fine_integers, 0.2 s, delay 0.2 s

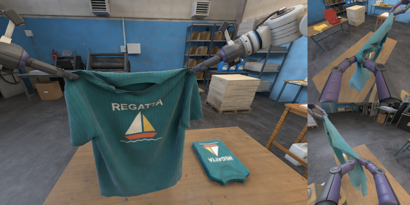R 483 -247 742, 50 71 -50, 82 -57 0, 0, tips 0 -8 147, 0 7 148. L 480 134 740, 49 -71 -50, -82 -57 0, 0, tips 0 6 147, 0 -9 148. Base. Head -13 24. Camera 106 -21 805, 89 -20 -41, -22 -98 0
48280,-24684,74227,-21119,-10997,-12253,0,0,-822,14695,0,716,14835,47953,13405,73953,21137,-11069,12154,0,0,563,14693,0,-934,14774,0,0,0,-2215,4175

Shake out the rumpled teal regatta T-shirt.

48282,-24700,74238,-21117,-11001,-12263,0,0,1892,13073,0,-3337,12071,47928,13383,73976,21129,-11068,12162,0,0,-2142,13038,0,2912,12218,17,8,43,-2215,4188
